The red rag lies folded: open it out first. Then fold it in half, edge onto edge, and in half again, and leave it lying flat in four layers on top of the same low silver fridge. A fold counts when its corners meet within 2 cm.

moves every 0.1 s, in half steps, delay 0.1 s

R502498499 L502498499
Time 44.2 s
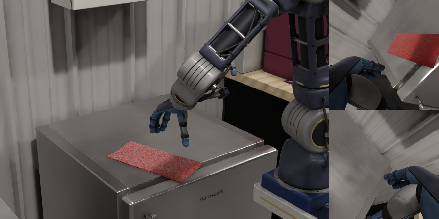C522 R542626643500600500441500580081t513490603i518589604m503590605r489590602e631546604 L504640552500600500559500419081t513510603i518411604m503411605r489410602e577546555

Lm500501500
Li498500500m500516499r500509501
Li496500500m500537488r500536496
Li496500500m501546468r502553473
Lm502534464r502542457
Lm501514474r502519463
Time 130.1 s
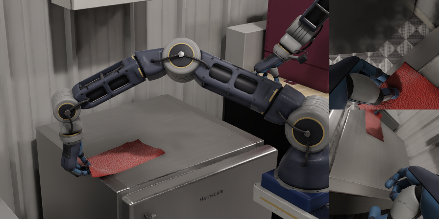C522 R578649660500600500400500498026t514513590i513565591m505536563r492534555e639546617 L443684591551571548551429549000t515470606i522458605m504457606r489462602e510602586

Le495486465
Le497488464
Le497490464
Le495492465
Le495494465
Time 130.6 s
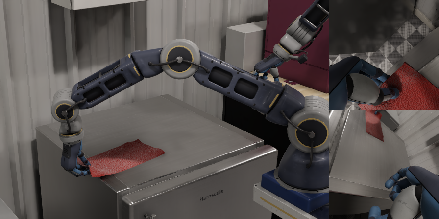C522 R578649660500600500400500498026t514513590i513565591m505536563r492534555e639546617 L443684591551571548551429549000t515470606i522458605m504457606r489462602e509599576

Le495498465
L504494500e500494471
L511470506492500510500e521458497
L519446513480500523500e545422530
L524438520475500527500
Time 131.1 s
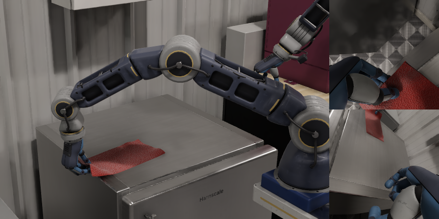C522 R578649660500600500400500498026t514513590i513565591m505536563r492534555e639546617 L445680592547576545555435552000t515470606i522459605m504457606r489462602e513589574

L528442522475500527500
L531446525475500527500
L533450529475500527500
L537458532475500527500
L539464532474500525500
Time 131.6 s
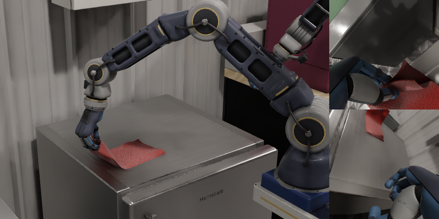C522 R578649660500600500400500498026t514513590i513565591m505536563r492534555e639546617 L452666599525594524568465564000t515470606i522459605m504457606r489462602e532572589

L541472536474500525500
L542478538474500525500
L544484539474500525500
L545492541475498527500
L545500541475498527500
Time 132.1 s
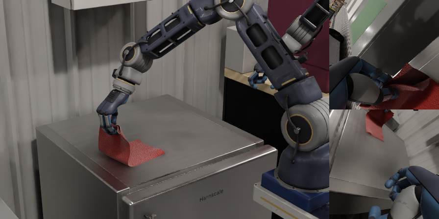C522 R578649660500600500400500498026t514513590i513565591m505536563r492534555e639546617 L462660608501600501573499569000t515470606i522459605m504457606r489462602e551569609

L545504541474500525500
L544510539474500525500e563536574
L544516537475500527500
L543524535475500527500
L541530536475500527500
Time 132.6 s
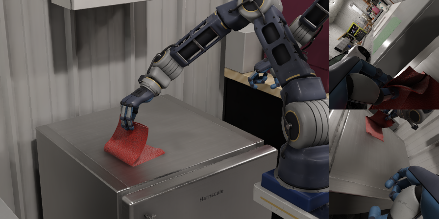C522 R578649660500600500400500498026t514513590i513565591m505536563r492534555e639546617 L474663619476594478569533565000t515470606i522459605m504457606r489462602e569580630

L540538534475500527500
L537542532476500524500
L522528519485500516500
hold
hold
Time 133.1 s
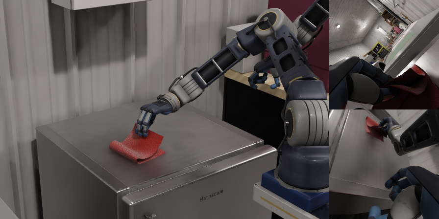C522 R578649660500600500400500498026t514513590i513565591m505536563r492534555e639546617 L481671626458582461559558556000t515470606i522459605m504457606r489462602e580597642

R501498497
hold
hold
L493482490507500492500
L485464483515498484500
L481460478517498479500
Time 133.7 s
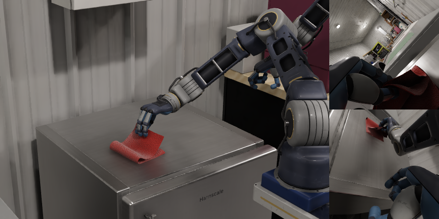C522 R578649660500600500400500498026t514513590i513565591m505536563r492534555e639546617 L480669625461585464562553558000t515470606i522459605m504457606r489462602e577590639

L480466476519500478500
L477474475520500477500
L478486477518500481500
L486502484502500499500
L497518495485500516500
